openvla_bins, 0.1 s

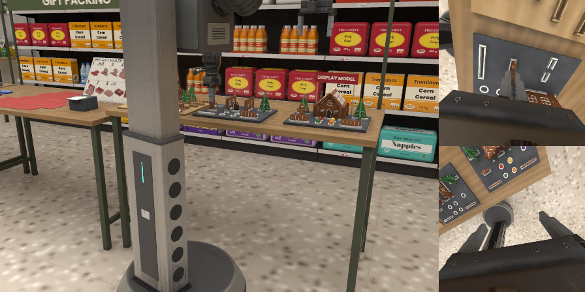R 366 -436 1477, 0 95 31, 76 20 -62, 110. L -37 -231 1912, 0 95 31, 42 -28 86, 5. Base. Camera 1285, 0 -95 -31

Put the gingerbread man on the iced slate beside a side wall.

128 128 128 128 128 128 255 128 128 128 128 128 128 47 128 128 128
